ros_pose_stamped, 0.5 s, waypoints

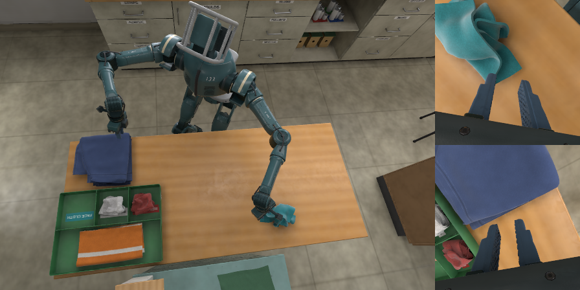R 539 -213 201, 26 1 -97, -92 -31 -25, 20. L 513 605 114, -1 34 -94, 92 -38 -14, 30. Base. Camera 797 379 1323, -37 -12 -92, -48 88 8
right_pose: {position: {x: 0.5392, y: -0.2132, z: 0.2013}, orientation: {x: -0.803, y: 0.582, z: -0.101, w: 0.082}}
right_gripper: {position: 0.0203}
left_pose: {position: {x: 0.5126, y: 0.6046, z: 0.1143}, orientation: {x: -0.825, y: -0.538, z: -0.092, w: 0.147}}
left_gripper: {position: 0.0300}
base: {forward: 0.0000, left: 0.0000, turn_left: 0.000}

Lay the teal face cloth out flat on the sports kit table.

right_pose: {position: {x: 0.5393, y: -0.2128, z: 0.2014}, orientation: {x: -0.803, y: 0.582, z: -0.102, w: 0.081}}
left_pose: {position: {x: 0.5321, y: 0.6207, z: 0.0400}, orientation: {x: -0.822, y: -0.542, z: -0.092, w: 0.147}}
base: {forward: -0.0001, left: 0.0002, turn_left: 0.000}
